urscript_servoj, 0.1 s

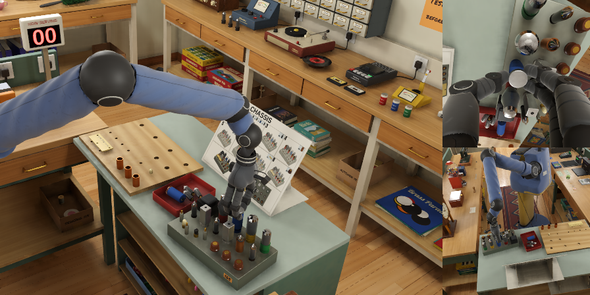R joints 24 130 -66 90 -56 36 -79, 200 -1007 136, -3 2 -100, -85 52 4, 23, tips 0 -23 176, 15 22 178, -15 23 178. Torso joints 605. Base. Camera -1025 -982 1127, 85 3 -53, 8 -99 6
servoj([0.4186, 2.2666, -1.1471, 1.5721, -0.9846, 0.6353, -1.3704])
rq_move(217)
set_thumb([0.000, -0.023, 0.176])
set_index([0.015, 0.022, 0.178])
set_middle([-0.015, 0.023, 0.178])
set_torso([0.605])
set_base([0.000, 0.000, 0.0000])

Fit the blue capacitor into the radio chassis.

servoj([0.4198, 2.2615, -1.1505, 1.5723, -0.9811, 0.6296, -1.3682])
rq_move(242)
set_thumb([0.000, -0.002, 0.168])
set_index([0.015, 0.005, 0.172])
set_middle([-0.015, 0.006, 0.172])
set_base([0.000, 0.000, 0.0001])
